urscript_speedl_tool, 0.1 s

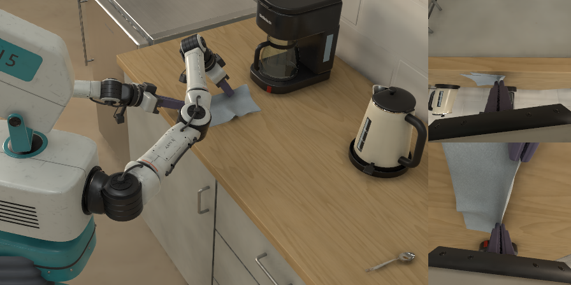R 83 1218 1714, 45 84 31, -51 -5 86, 2. L -62 1219 1633, 80 46 38, -50 17 85, 3. Camera 2126, 2 64 77, 100 -3 0

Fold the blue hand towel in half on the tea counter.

speedl(in_tool([0.008, 0.025, 0.008, -0.07, 0.03, 0.03]), a=5) # right
rq_move(250) # right
speedl(in_tool([0.004, 0.020, 0.002, 0.00, 0.00, 0.00]), a=5) # left
rq_move(249) # left
